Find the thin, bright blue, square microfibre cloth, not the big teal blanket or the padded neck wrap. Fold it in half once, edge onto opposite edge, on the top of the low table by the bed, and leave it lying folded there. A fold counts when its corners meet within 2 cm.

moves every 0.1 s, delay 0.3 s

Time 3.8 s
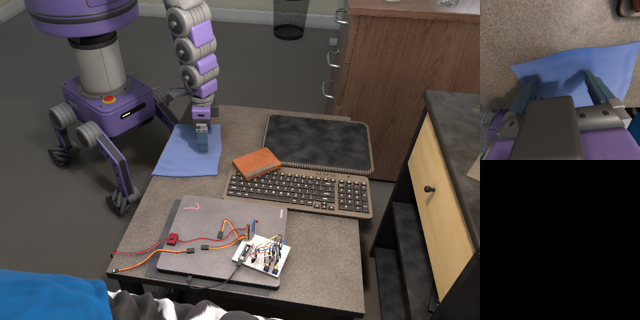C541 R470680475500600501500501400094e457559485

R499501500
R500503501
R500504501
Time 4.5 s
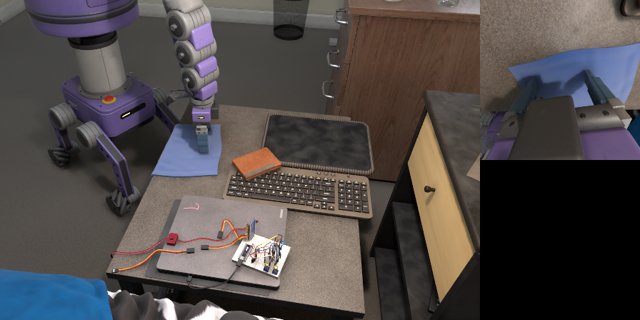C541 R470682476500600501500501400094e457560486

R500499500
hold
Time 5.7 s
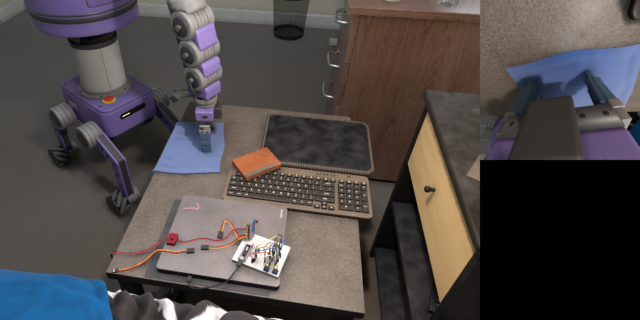C541 R473683479500600501497501400094e460562489

R522499518499505498500
R524499515499504497500
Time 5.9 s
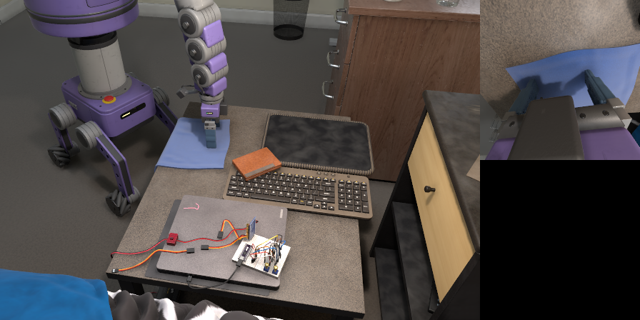C541 R477683484500600501493501400094e463562493

R526499512500503497500
R527499508500503496500
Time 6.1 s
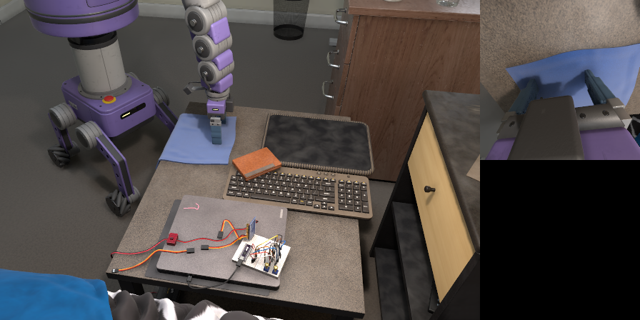C541 R482683488500600500489500401094e467562497

R522499506499502496500
R517499504499501497500
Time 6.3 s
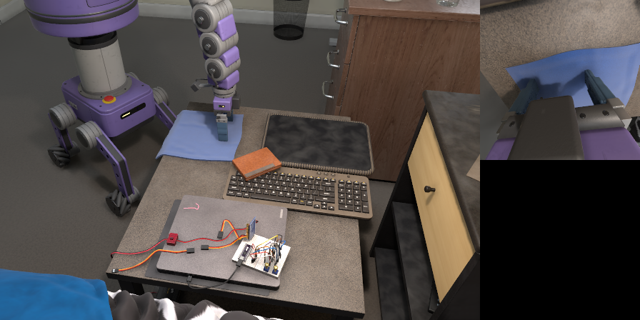C541 R487683491502600499486500401094e470562501

R510499502500501498500
hold
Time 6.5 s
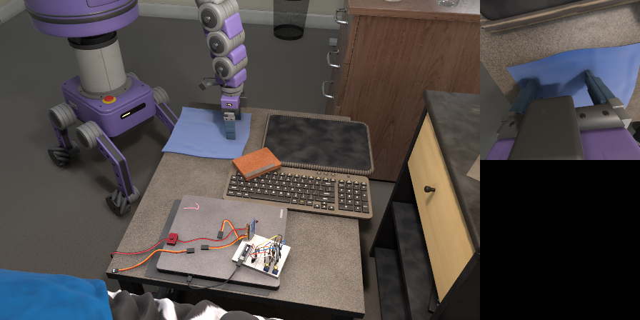C541 R493683493504600499484500401094e472563503

hold
hold
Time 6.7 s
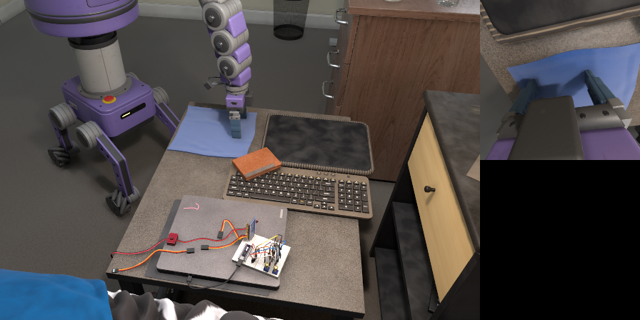C541 R497683494506600499483500401094e473564505

R499490499
R498480499500500500490
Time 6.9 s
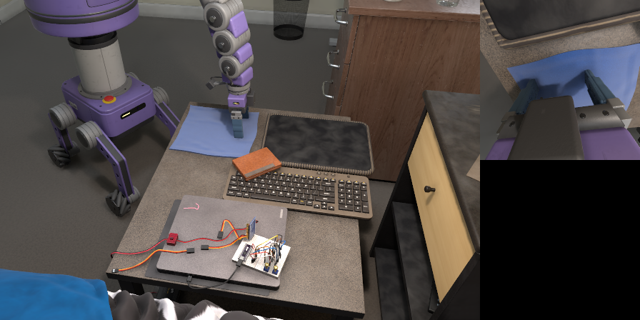C541 R498683494507600499483500402094e473564505

R491473497500500500460
R480472494500500501460
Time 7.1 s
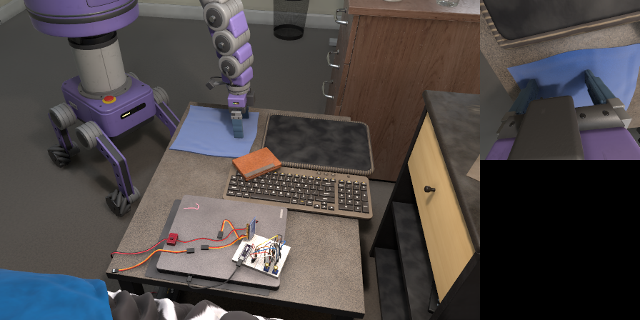C541 R498683494507600499483500402094e473564505

R467477487500501502460
R454485484501501503461
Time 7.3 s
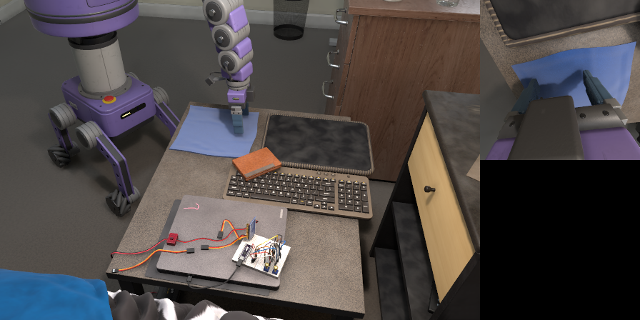C541 R497678494507600499483500402083e473560505

R448490482
R447493481501500502500
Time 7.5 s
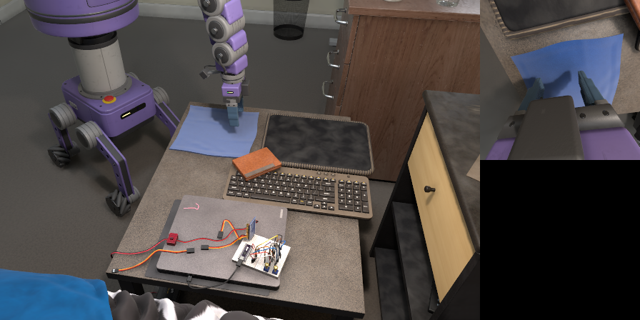C541 R492672492507600498482500402065e472553503

R445495481501501503500
R449495481500501503500
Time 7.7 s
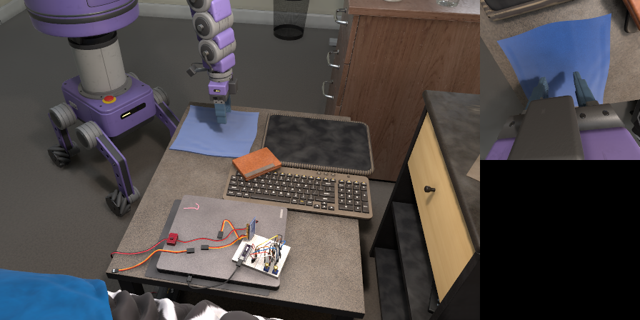C541 R482669489505600499482500402047e468548498

R455496485
R464497488501500502500
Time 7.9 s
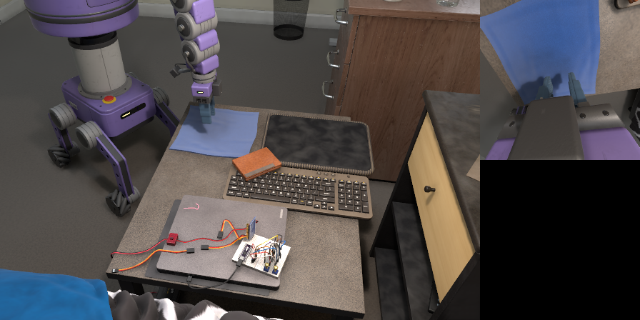C541 R470668485504600499481500402031e462546492

R473497492501500502500
R481497496
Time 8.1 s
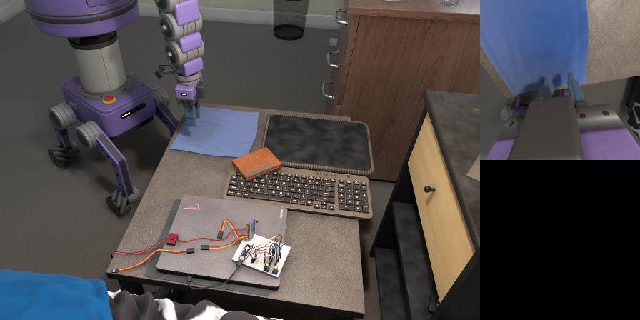C541 R460668481502600499481499402031e455544487

R489497499
hold
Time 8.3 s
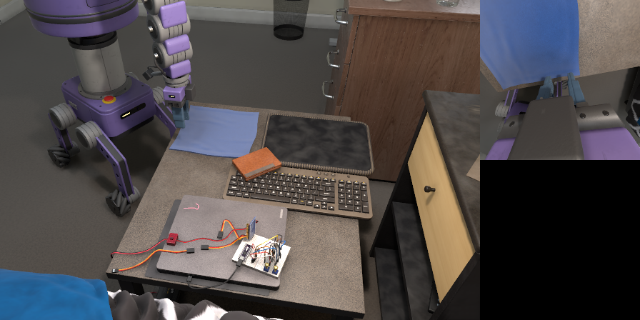C541 R453667478501600500481500402031e450544482

R499498501
hold
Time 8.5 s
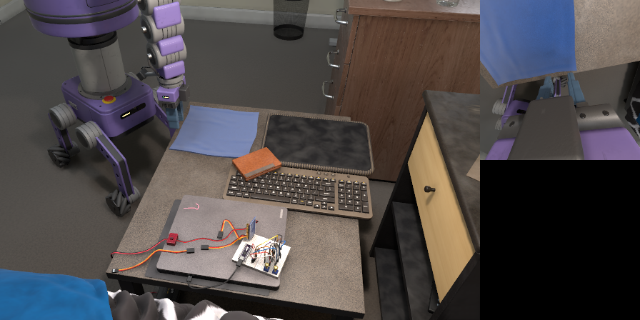C541 R450667478501600500481500402031e447544480

R499500499
R498506493
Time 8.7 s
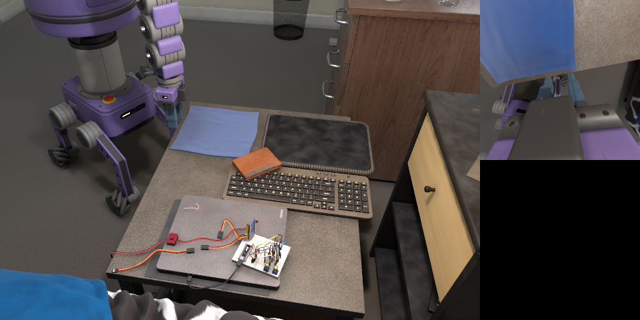C541 R449667478500600500481500402031e447543480

R497514487500499500500
R495522483
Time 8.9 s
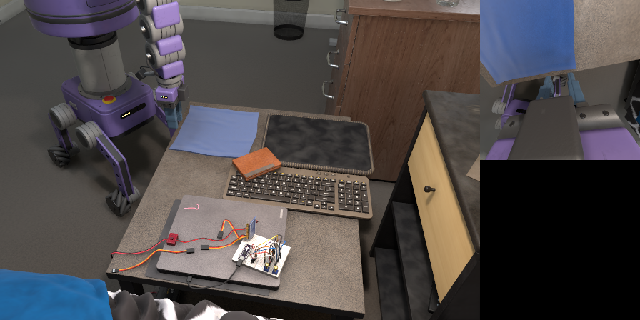C541 R449667478500600500481500402031e447543480

R496525482500499500500
R497522487499499500500
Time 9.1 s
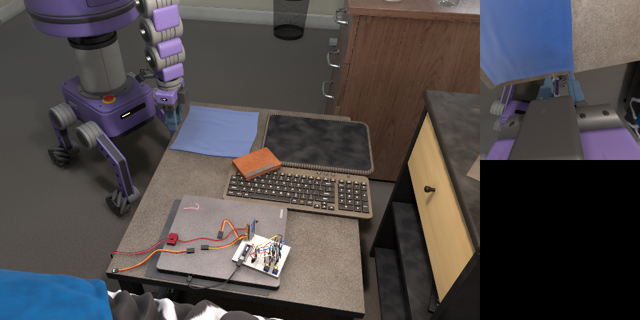C541 R449669475500600500481500402031e446545479

R498518494
R499511499
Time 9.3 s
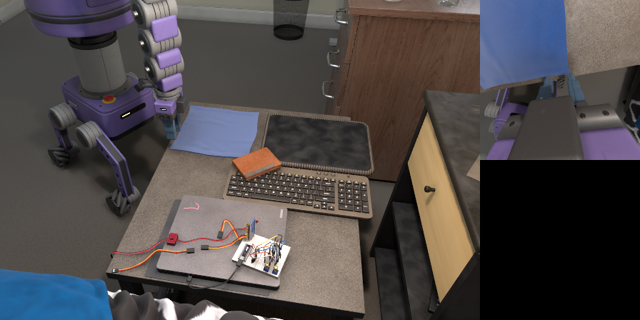C541 R448675472500600501482500402031e444550477

R500507501
hold
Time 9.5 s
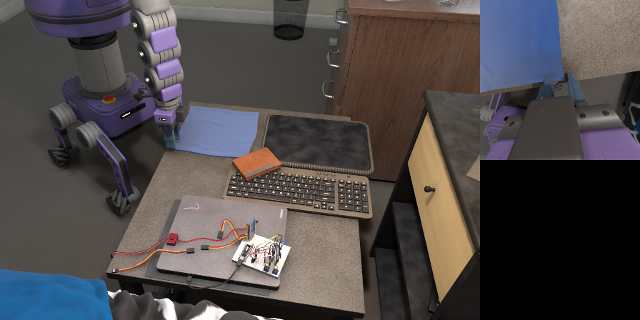C541 R447680469500600500483500402031e443556475

R500500500
hold
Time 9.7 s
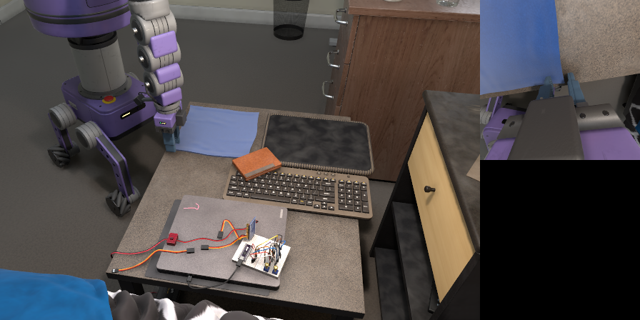C541 R447682469500600500482500402031e442559475

hold
hold
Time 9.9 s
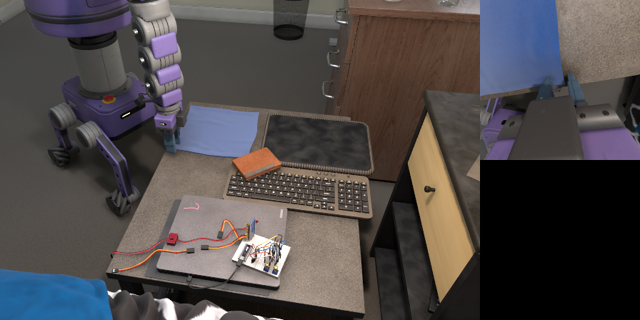C541 R447683469500600500482500402031e442560476

hold
R500500501500500500469
hold
R500499502
R500499504
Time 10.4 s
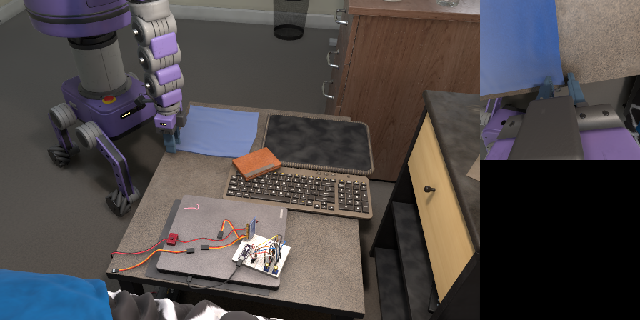C541 R447683469500600500482500402031e442560476

R501500506
R501500507
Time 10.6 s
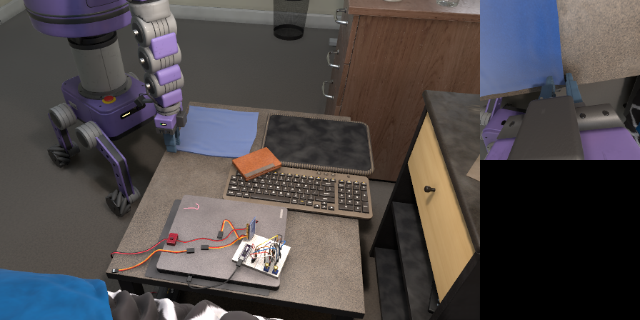C541 R447683470500600500483500402020e442560476

R501500507
hold
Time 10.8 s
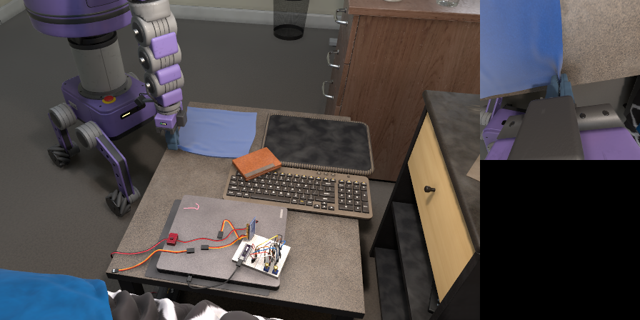C541 R447683470500600500482500402004e442560476

hold
hold
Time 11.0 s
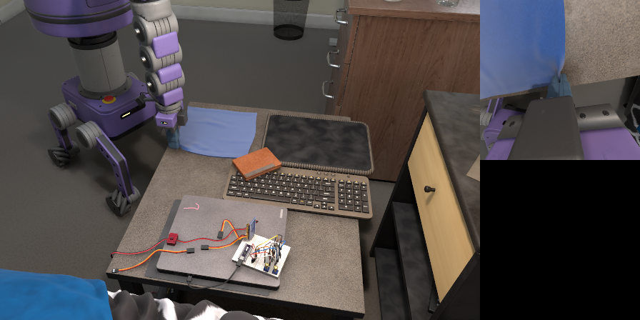C541 R448683471500600500482500402004e443560477

R500488505
R500476510501499500500
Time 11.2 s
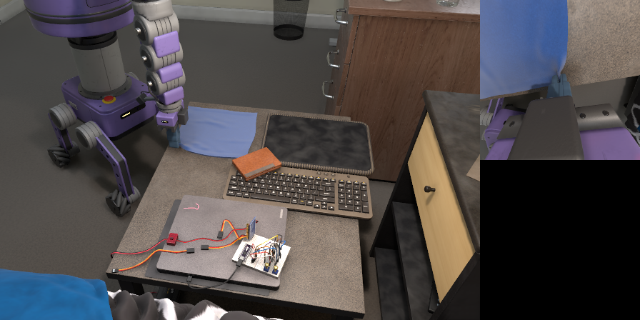C541 R448683472500600499482499402004e444560478

R501466517
R503462522
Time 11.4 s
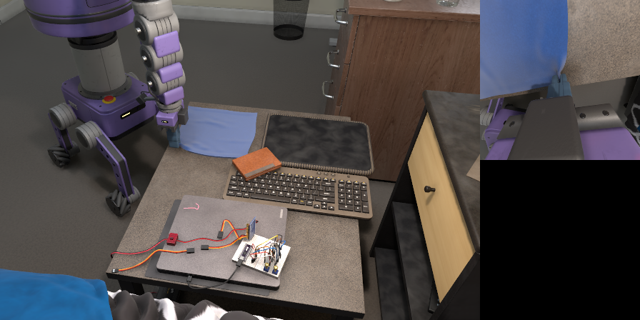C541 R448683472500600500482500402004e444560478

R504465532
R505470537
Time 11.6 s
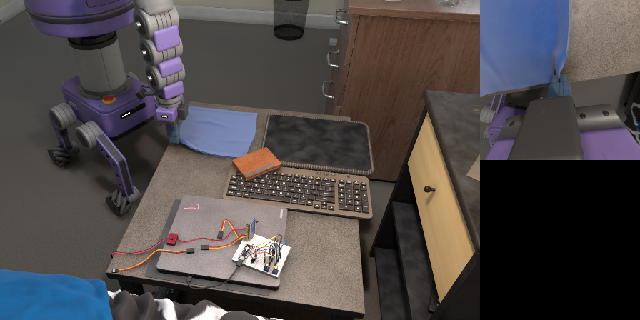C541 R448679474500600500483500401004e445555478

R506480543
R505489546
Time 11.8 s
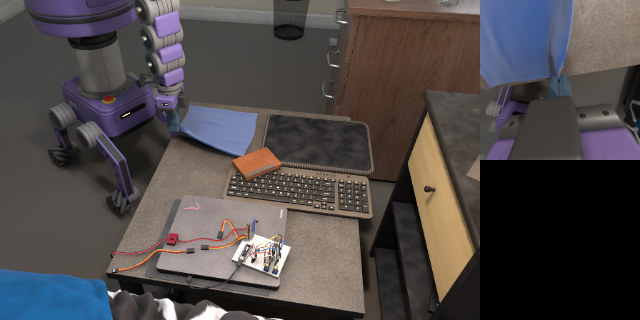C541 R449671479500600500483500401004e447547481

R507499548
R505505548
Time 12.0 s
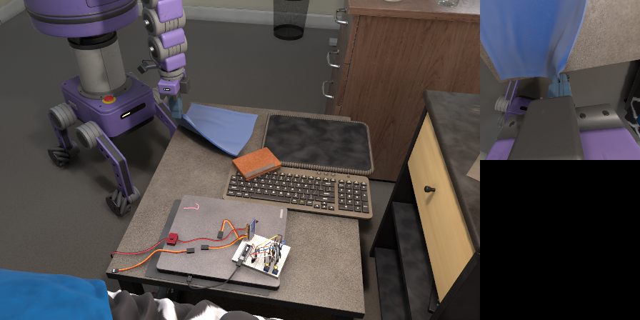C541 R450664487500600500483500401004e451541486

R506514544
R504522539
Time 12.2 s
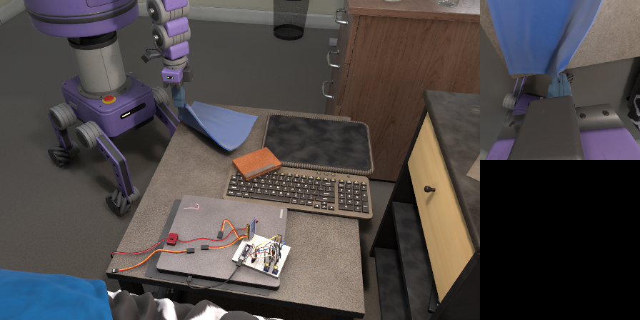C541 R452662496500600500483500401004e455539493

R502524530
R502521519
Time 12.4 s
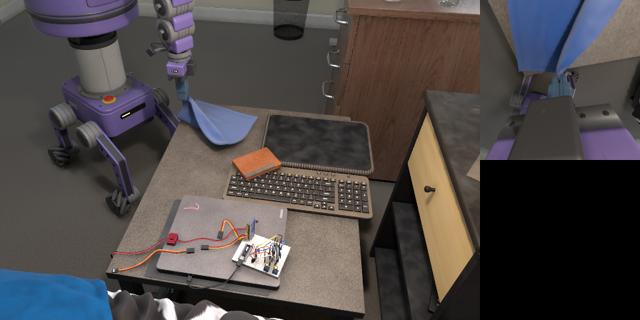C541 R453663507500600500483500401004e460540501

R501518510
R500513505
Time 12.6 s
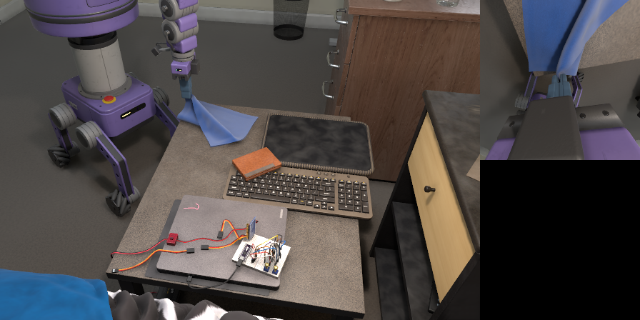C541 R454668516499600500483500401004e463546508

R500506502
hold
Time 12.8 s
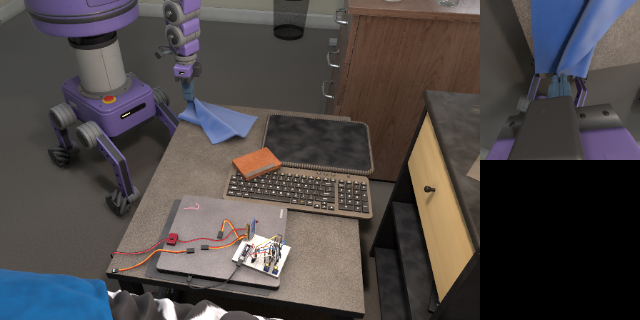C541 R455673520499600500483500401004e465551513

hold
hold
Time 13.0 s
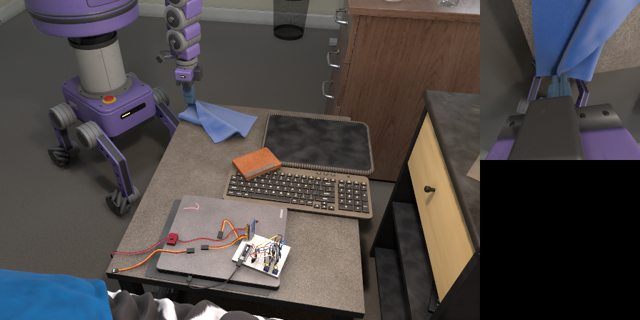C541 R455677521499600500483500401004e465555514

R500494505501504500500
R502491509501509500500
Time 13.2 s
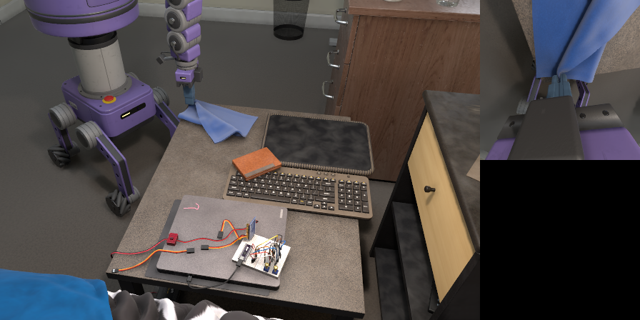C541 R455677521500600500483500401004e465555515

R503494513500512500500
R504499514500513499500
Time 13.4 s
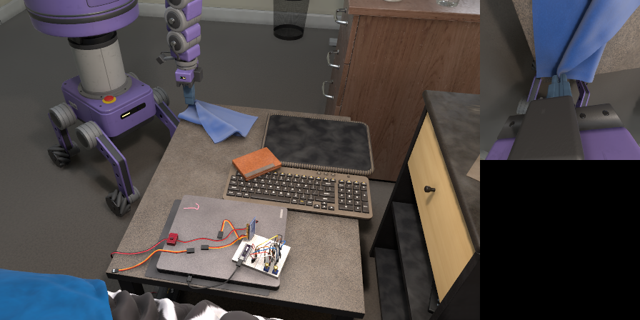C541 R455677521500600500483500402004e465555515

R504502512500512499500
R503504508500509500500
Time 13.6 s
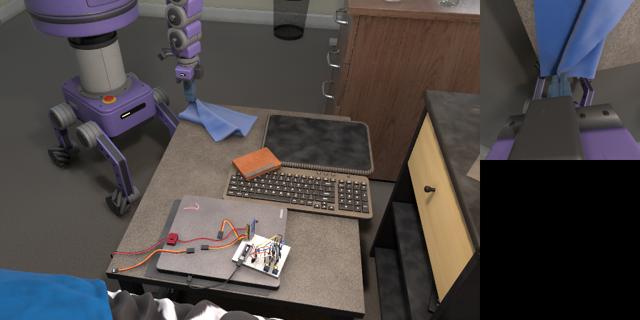C541 R456675524500600500475500403004e466554516

R501503505500505500500
hold
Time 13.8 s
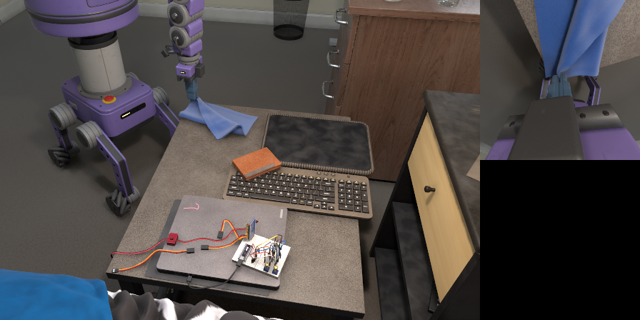C541 R457676527500600500466500406004e467554519

hold
hold
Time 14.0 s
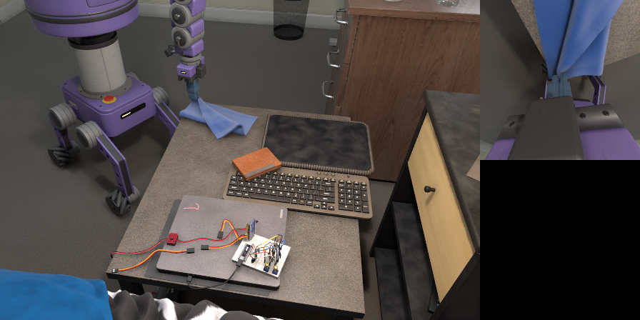C541 R457677528500600500461500408004e468555522

hold
R500504501
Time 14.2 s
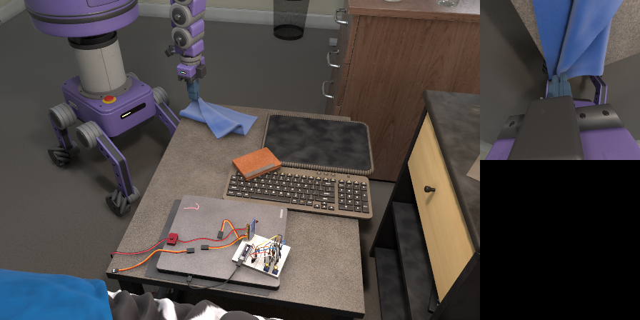C541 R457677529500600500460500408004e468555522

R501508502
R501508502
R501505501500500499520
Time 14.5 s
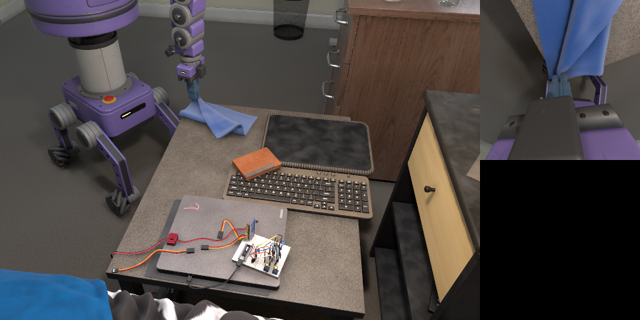C541 R457677529500600500460500408004e468555522

R500501499
R499499497
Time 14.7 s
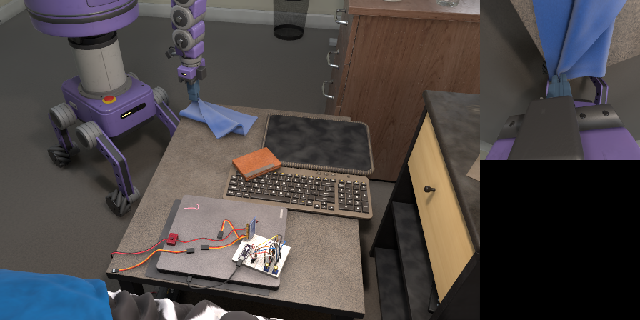C541 R458679529500600500460500408004e469557523

R499498495
R498499495
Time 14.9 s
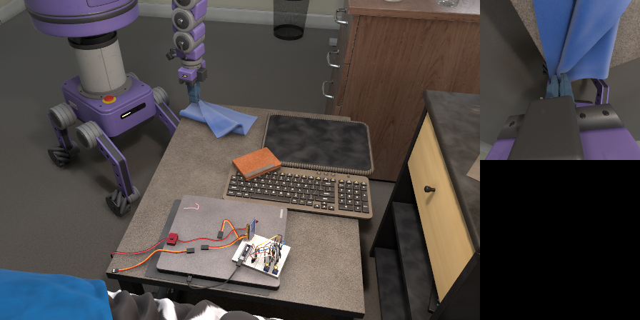C541 R458681529500600500460500408011e469559524

hold
hold
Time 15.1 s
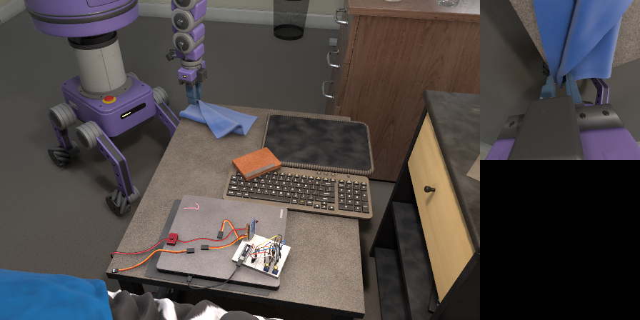C541 R458681529500600500460500408024e469559524

hold
R499490499500500500503
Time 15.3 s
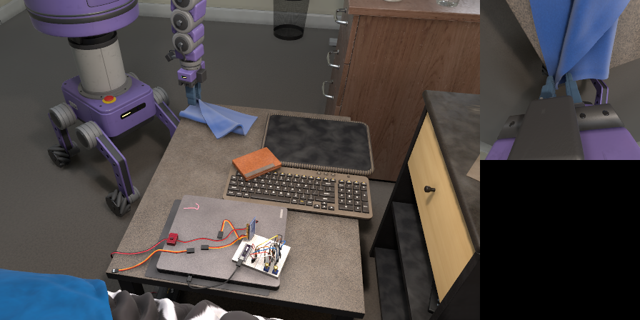C541 R457681528500600500460500408024e468559522

R500481498
R502473497e494475490
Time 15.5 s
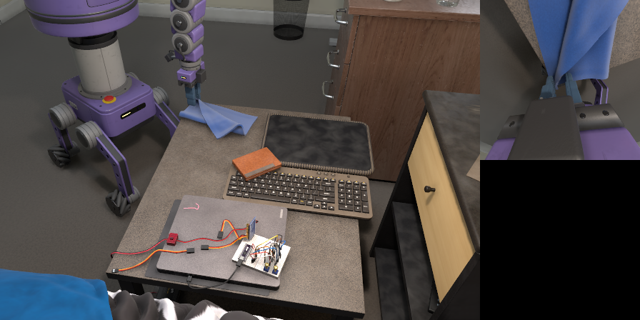C541 R457681528500600500460500408024e468559522

R503470492e494470485
R510473479
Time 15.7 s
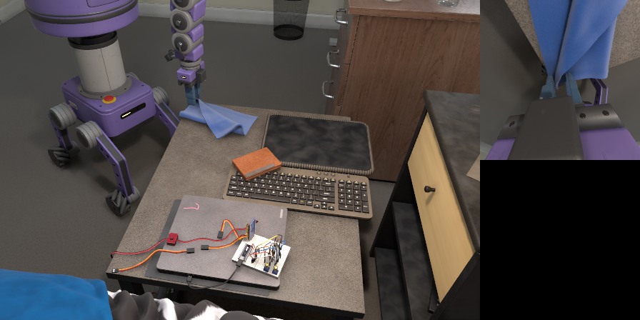C541 R457680527500600500460500408025e468558522

R515480466
R517487466
